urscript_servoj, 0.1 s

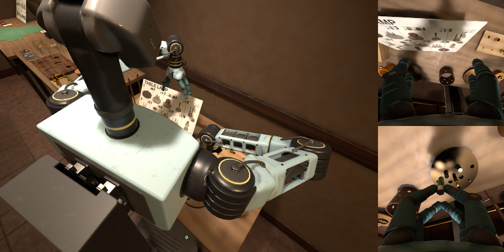R joints 78 42 -110 126 -106 66 37, 282 -84 147, -15 13 -98, -65 -76 0, 8, tips 19 -13 131, 19 12 131, -19 7 129, -19 -5 129. L joints 81 35 -70 89 -98 105 -38, 515 159 347, 0 0 -100, 0 -100 0, 112, tips 19 66 131, 19 -66 131, -19 -66 131, -19 66 131. Torso joints 792. Base. Camera -101 -233 857, 61 31 -72, 48 -88 2
servoj([1.3540, 0.7392, -1.9246, 2.2061, -1.8506, 1.1517, 0.6391]) # right
rq_move(236) # right
set_thumb([0.019, -0.013, 0.131]) # right
set_index([0.019, 0.012, 0.131]) # right
set_middle([-0.019, 0.007, 0.129]) # right
set_ring([-0.019, -0.005, 0.129]) # right
servoj([1.4183, 0.6149, -1.2141, 1.5581, -1.7037, 1.8357, -0.6678]) # left
rq_move(0) # left
set_thumb([0.019, 0.066, 0.131]) # left
set_index([0.019, -0.066, 0.131]) # left
set_middle([-0.019, -0.066, 0.131]) # left
set_ring([-0.019, 0.066, 0.131]) # left
set_torso([0.792])
set_base([0.000, 0.000, 0.0000])

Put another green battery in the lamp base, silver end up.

servoj([1.2897, 0.6914, -1.9940, 2.2855, -1.9783, 1.1546, 0.6701]) # right
rq_move(255) # right
set_thumb([0.019, -0.005, 0.127]) # right
set_index([0.019, -0.002, 0.124]) # right
set_middle([-0.019, -0.002, 0.125]) # right
set_ring([-0.019, 0.004, 0.124]) # right
set_base([0.000, 0.000, 0.0001])
